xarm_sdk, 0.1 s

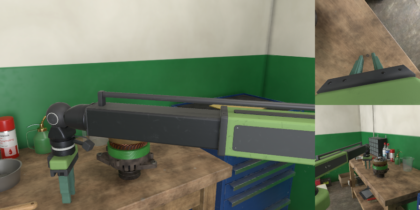R 882 -19 27, 0 0 -100, -25 97 0, 31. Camera 471 565 493, 21 -94 -26, -97 -22 1
arm.set_servo_cartesian([881.6, -18.6, 26.6, -179.9, -0.2, -165.3])
arm.set_gripper_position(236)

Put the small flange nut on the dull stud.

arm.set_servo_cartesian([882.0, -18.3, 25.2, -179.9, -0.2, -165.3])
